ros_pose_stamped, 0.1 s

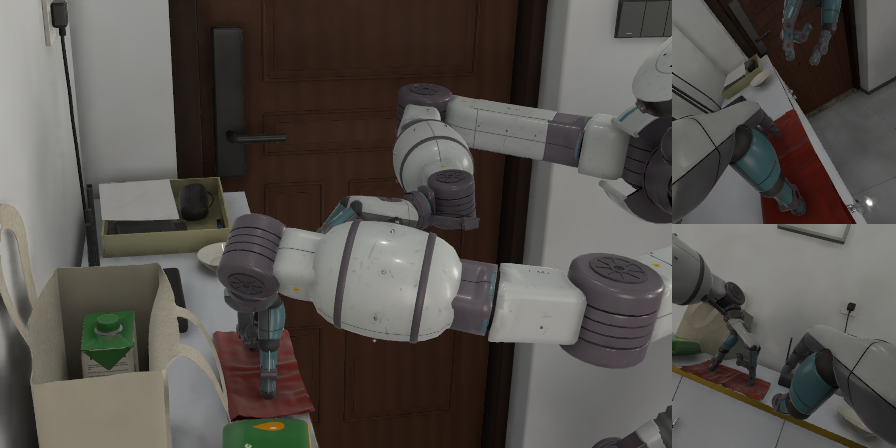R 781 49 1048, 65 33 -69, 72 2 69, 22, tips 21 28 153, 22 88 155, 9 54 93. L 917 202 975, 0 0 -100, -5 100 0, 76, tips 21 8 153, 21 -123 155, 9 -55 93. Camera 1044 1404 1679, -18 -91 -37, -98 19 1
right_pose: {position: {x: 0.7807, y: 0.0487, z: 1.0484}, orientation: {x: 0.596, y: 0.699, z: 0.365, w: 0.152}}
right_gripper: {position: 0.0224}
right_thumb: {thumb_x: 0.0210, thumb_y: 0.0282, thumb_z: 0.1529}
right_index: {index_x: 0.0221, index_y: 0.0879, index_z: 0.1548}
right_middle: {middle_x: 0.0086, middle_y: 0.0541, middle_z: 0.0928}
left_pose: {position: {x: 0.9174, y: 0.2021, z: 0.9745}, orientation: {x: 0.023, y: -1.000, z: 0.001, w: 0.002}}
left_gripper: {position: 0.0764}
left_thumb: {thumb_x: 0.0209, thumb_y: 0.0080, thumb_z: 0.1534}
left_index: {index_x: 0.0211, index_y: -0.1229, index_z: 0.1547}
left_middle: {middle_x: 0.0087, middle_y: -0.0547, middle_z: 0.0928}

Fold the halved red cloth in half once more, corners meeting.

right_pose: {position: {x: 0.7812, y: 0.0489, z: 1.0480}, orientation: {x: 0.596, y: 0.699, z: 0.365, w: 0.152}}
right_gripper: {position: 0.0226}
right_thumb: {thumb_x: 0.0212, thumb_y: 0.0282, thumb_z: 0.1530}
right_index: {index_x: 0.0218, index_y: 0.0881, index_z: 0.1547}
right_middle: {middle_x: 0.0086, middle_y: 0.0539, middle_z: 0.0933}
left_pose: {position: {x: 0.9223, y: 0.2013, z: 0.9715}, orientation: {x: 0.067, y: -0.998, z: 0.001, w: 0.002}}
left_gripper: {position: 0.0759}
left_thumb: {thumb_x: 0.0213, thumb_y: 0.0075, thumb_z: 0.1535}
left_index: {index_x: 0.0211, index_y: -0.1236, index_z: 0.1547}
